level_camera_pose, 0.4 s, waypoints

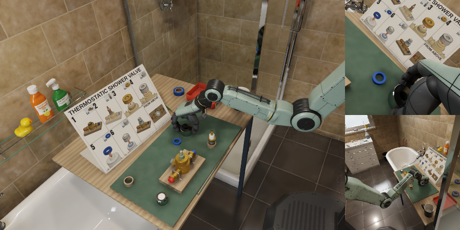R -9 837 873, 0 100 1, -91 0 42, 61, tips 20 16 149, 30 96 150, 8 96 150, -13 48 79. Camera 1691, -6 65 76, 100 9 0
R498709468500600501409500542061t500500500i500500500m500500500r500500500

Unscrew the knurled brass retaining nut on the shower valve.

R498681464500600500421500562061
